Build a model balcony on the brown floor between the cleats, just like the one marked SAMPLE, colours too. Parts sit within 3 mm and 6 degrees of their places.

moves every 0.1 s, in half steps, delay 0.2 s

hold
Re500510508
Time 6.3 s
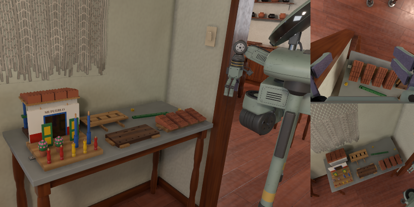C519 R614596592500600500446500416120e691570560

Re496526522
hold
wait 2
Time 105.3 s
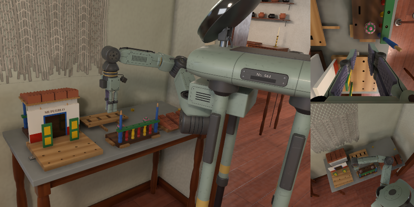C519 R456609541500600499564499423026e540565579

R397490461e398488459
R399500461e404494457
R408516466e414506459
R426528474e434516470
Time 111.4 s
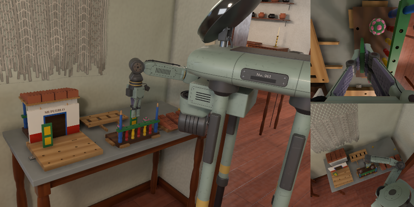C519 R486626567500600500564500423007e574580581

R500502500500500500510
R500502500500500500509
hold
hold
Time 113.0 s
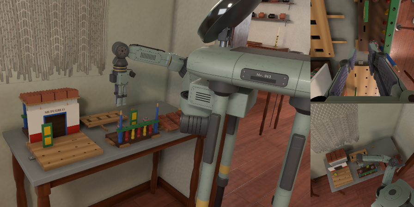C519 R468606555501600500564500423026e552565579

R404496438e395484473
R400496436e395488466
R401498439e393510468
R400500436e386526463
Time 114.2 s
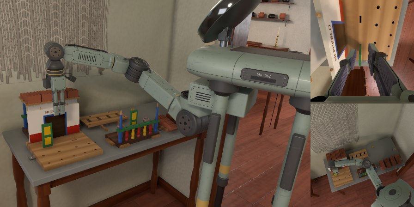C519 R406607514501600500564499423026e487565551

R481526492
R492514498
hold
hold
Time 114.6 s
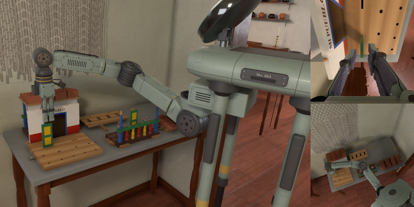C519 R398612509501600500564500423026e480569543

hold
R499510502
R500522500
R502542501
R500556500
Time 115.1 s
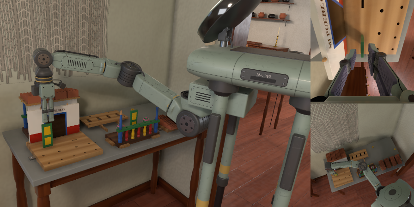C519 R398613509500600500564500423026e480569544

R499558502e502524515
R500548500e501518511
R502528501e502508507
hold
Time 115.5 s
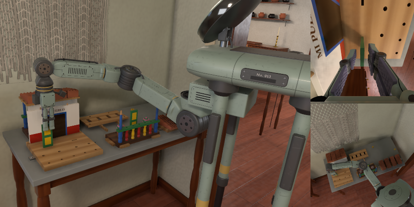C519 R398623509500600500564500423026e480574546

hold
R500498500500502500474
hold
R500500500500500500500
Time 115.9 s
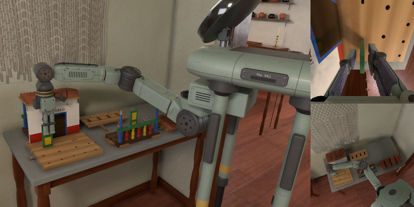C519 R398626509500600500564500423026e480575547

hold
hold
hold
hold
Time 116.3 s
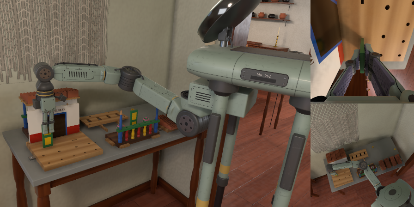C519 R398626509500600500564500423008e480575547

hold
hold
hold
R500480500
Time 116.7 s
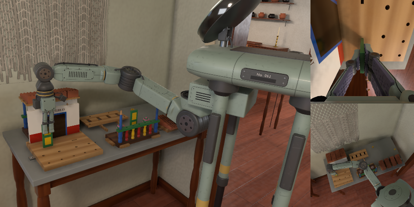C519 R398626509500600500564500423007e480575547

R505460504
R524448516
R549450532
R573458547e564468557
R590468556e580472568
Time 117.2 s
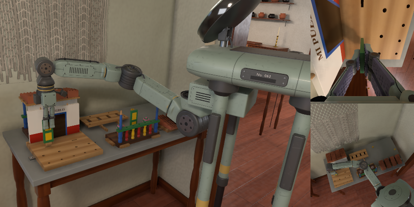C519 R400620511500600500564500423007e482572548

R599476561e589480571
R602482564e594488568
R602486564e597492561
R602490564e601494553
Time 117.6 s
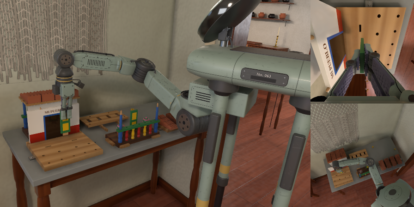C519 R415613520499600501564501423007e497567562

R602492564e603500548
R600494562e604506542
R602498564e606508536
R604502565e610514531
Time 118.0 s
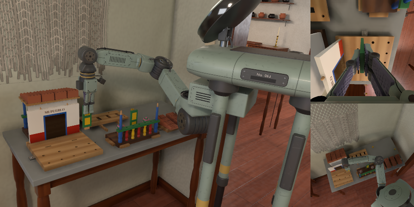C519 R435611533499600500564501423007e518566573

R604506565e611518525
R599510561e607524518
R591516557e601526512
R584522553e594532507
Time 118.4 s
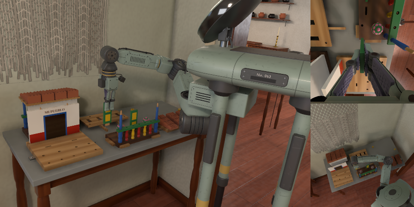C519 R459611548499600500564501423007e541569580

R561524539e568528504
R539522524e542518500
R515514511
hold
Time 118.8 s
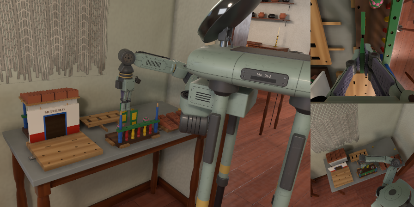C519 R475614558499600500564500423007e560575582

hold
R500500500
R500502500
R500514500
R502528501
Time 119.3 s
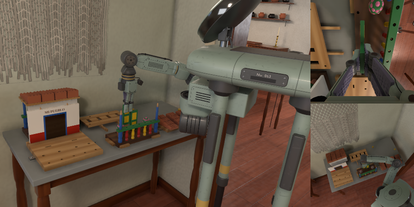C519 R477616560500600500564500423007e562576582

R502532501
R500526500
R500518500
R500516500
